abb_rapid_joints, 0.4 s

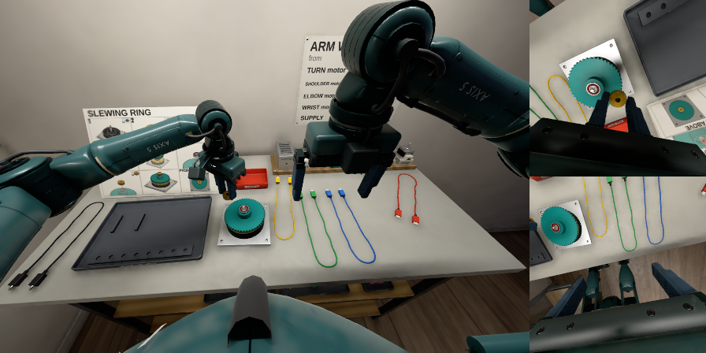R joints 95 39 -66 123 -71 110 -92, 326 -132 255, 0 0 -100, 0 -100 0, 110. L joints 80 26 -76 95 -98 100 30, 463 79 123, 0 0 -100, 61 79 0, 28. Torso joints 408. Base. Camera 113 -5 484, 75 -4 -66, -6 -100 0
T_ROB_R: MoveAbsJ [94.9,39.2,-65.7,123.4,-70.8,110.3,-91.6], vmax, fine, tool0;
T_ROB_R: g_MoveTo 110.0;
T_ROB_L: MoveAbsJ [80.4,25.6,-76.3,95.5,-98.0,100.5,30.4], vmax, fine, tool0;
T_ROB_L: g_MoveTo 28.4;
Set_torso [408.4];
Set_base [0.0,0.0,0.0];

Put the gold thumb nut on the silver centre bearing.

T_ROB_L: MoveAbsJ [79.2,21.5,-76.5,97.3,-99.0,100.5,49.0], vmax, fine, tool0;
T_ROB_L: g_MoveTo 17.6;
Set_base [-0.1,0.0,0.0];
